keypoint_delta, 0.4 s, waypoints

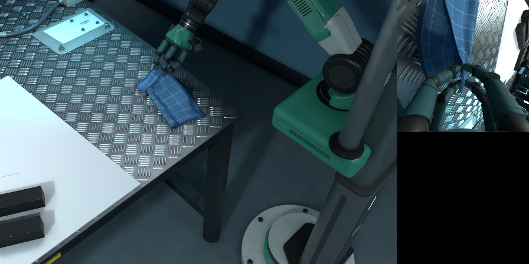R -92 955 1108, -50 75 -43, -53 -66 -54, 0, tips 18 -8 148, 18 8 149, -18 8 149, -18 -6 149. Camera 1827, 2 75 66, 100 -2 0

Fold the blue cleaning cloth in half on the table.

R520507501459455480462448488t500512495i500483493m500482492r500516493
